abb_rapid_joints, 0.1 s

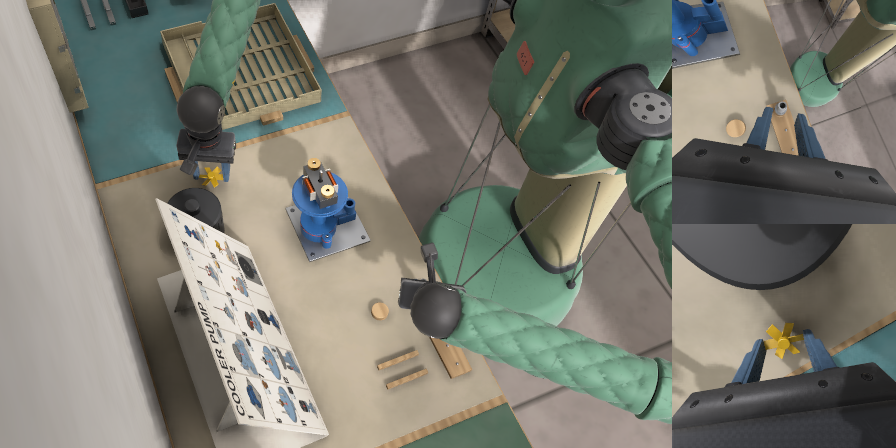R joints 112 22 -122 86 -67 69 -13, 868 -54 36, 0 -1 -100, 92 -39 0, 53. L joints 87 80 -83 120 128 -85 -78, 559 366 95, -28 -55 -79, -89 46 0, 32. Torso joints 554. Base. Camera 987 878 1306, -22 -49 -85, -94 34 5
T_ROB_R: MoveAbsJ [112.1,22.2,-122.4,86.5,-67.3,69.0,-12.6], vmax, fine, tool0;
T_ROB_R: g_MoveTo 52.9;
T_ROB_L: MoveAbsJ [86.5,80.0,-83.1,120.0,127.7,-84.5,-78.0], vmax, fine, tool0;
T_ROB_L: g_MoveTo 32.3;
Set_torso [553.8];
Set_base [0.0,0.0,0.0];

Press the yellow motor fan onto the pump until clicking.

T_ROB_R: MoveAbsJ [114.4,22.1,-120.9,87.9,-66.0,71.2,-11.2], vmax, fine, tool0;
T_ROB_R: g_MoveTo 42.0;
T_ROB_L: MoveAbsJ [86.6,80.0,-83.1,119.9,127.8,-84.6,-77.9], vmax, fine, tool0;
Set_torso [552.6];
Set_base [-0.1,0.0,0.0];
